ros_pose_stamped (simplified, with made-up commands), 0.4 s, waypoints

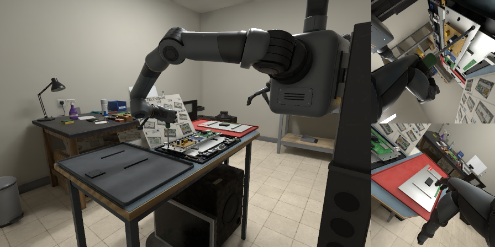R 469 -515 184, 0 0 -100, 98 21 0, 96, tips 17 -26 116, 31 121 114, 6 122 115, -20 122 111. L 623 137 173, 55 -82 -18, 83 51 20, 0, tips 23 -35 94, 25 -44 67, 6 -38 65, -13 -37 59. Base. Camera -163 804 370, 70 -68 -22, -70 -72 -1
right_pose: {position: {x: 0.4686, y: -0.5151, z: 0.1836}, orientation: {x: 0.628, y: 0.778, z: 0.001, w: 0.000}}
right_gripper: {position: 0.0960}
right_thumb: {thumb_x: 0.0165, thumb_y: -0.0264, thumb_z: 0.1159}
right_index: {index_x: 0.0307, index_y: 0.1208, index_z: 0.1138}
right_middle: {middle_x: 0.0056, middle_y: 0.1223, middle_z: 0.1150}
right_ring: {ring_x: -0.0195, ring_y: 0.1219, ring_z: 0.1113}
left_pose: {position: {x: 0.6232, y: 0.1369, z: 0.1728}, orientation: {x: 0.430, y: 0.635, z: -0.243, w: 0.594}}
left_gripper: {position: 0.0000}
left_thumb: {thumb_x: 0.0227, thumb_y: -0.0353, thumb_z: 0.0937}
left_index: {index_x: 0.0248, index_y: -0.0435, index_z: 0.0674}
left_middle: {middle_x: 0.0056, middle_y: -0.0384, middle_z: 0.0650}
left_ring: {ring_x: -0.0130, ring_y: -0.0369, ring_z: 0.0591}
base: {forward: 0.0000, left: 0.0000, turn_left: 0.000}

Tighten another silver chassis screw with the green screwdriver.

right_pose: {position: {x: 0.4695, y: -0.5153, z: 0.1833}, orientation: {x: 0.628, y: 0.778, z: 0.001, w: 0.000}}
right_thumb: {thumb_x: 0.0163, thumb_y: -0.0298, thumb_z: 0.1141}
right_index: {index_x: 0.0303, index_y: 0.1205, index_z: 0.1144}
right_middle: {middle_x: 0.0056, middle_y: 0.1223, middle_z: 0.1151}
right_ring: {ring_x: -0.0200, ring_y: 0.1217, ring_z: 0.1113}
left_pose: {position: {x: 0.6032, y: 0.1313, z: 0.1715}, orientation: {x: 0.515, y: 0.565, z: -0.327, w: 0.556}}
left_thumb: {thumb_x: 0.0227, thumb_y: -0.0361, thumb_z: 0.0937}
left_index: {index_x: 0.0248, index_y: -0.0451, index_z: 0.0639}
left_middle: {middle_x: 0.0056, middle_y: -0.0392, middle_z: 0.0587}
left_ring: {ring_x: -0.0129, ring_y: -0.0383, ring_z: 0.0596}
base: {forward: 0.0000, left: 0.0002, turn_left: 0.000}
